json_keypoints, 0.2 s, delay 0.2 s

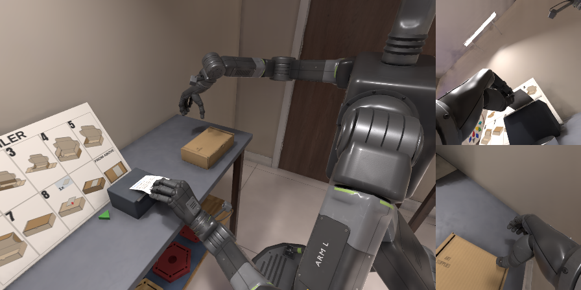R 601 -84 945, -8 0 -100, 100 -3 -8, 75, tips 15 2 124, 21 91 125, 4 92 125, -12 92 122, -28 93 108. L 473 276 903, 100 1 -5, -5 0 -100, 0, tips 15 -40 124, 21 -50 126, 4 -51 125, -12 -46 121, -27 -49 109. Base. Camera 97 631 1364, 40 -74 -55, -88 -48 1
{"right": {"points": [610.1, -83.9, 1064.6, 553.8, -82.9, 948.5, 648.2, -85.3, 941.4], "thumb": [14.8, 1.8, 124.1], "index": [21.0, 91.4, 125.0], "middle": [3.9, 91.6, 125.4], "ring": [-12.4, 91.7, 121.8], "little": [-27.8, 93.0, 107.9]}, "left": {"points": [352.8, 275.0, 909.2, 472.1, 276.3, 893.0, 473.2, 276.3, 913.0], "thumb": [15.0, -40.5, 123.9], "index": [21.4, -50.3, 125.6], "middle": [3.7, -51.1, 125.2], "ring": [-11.5, -45.8, 120.9], "little": [-27.4, -48.7, 109.3]}, "base": [0.0, 0.0, 0.000]}

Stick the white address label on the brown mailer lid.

{"right": {"points": [609.8, -83.9, 1064.7, 553.5, -82.8, 948.6, 648.2, -85.2, 941.5], "thumb": [14.9, 1.9, 124.2], "index": [21.1, 91.9, 125.0], "middle": [3.9, 91.8, 125.3], "ring": [-12.4, 91.6, 121.8], "little": [-27.9, 93.6, 107.9]}, "left": {"points": [346.9, 259.9, 918.7, 466.3, 261.3, 903.4, 467.2, 261.3, 923.4], "thumb": [17.0, -61.0, 114.6], "index": [20.2, -38.1, 120.6], "middle": [4.4, -45.0, 122.1], "ring": [-11.8, -44.9, 120.5], "little": [-27.5, -48.6, 109.3]}, "base": [0.0, 0.1, 0.000]}
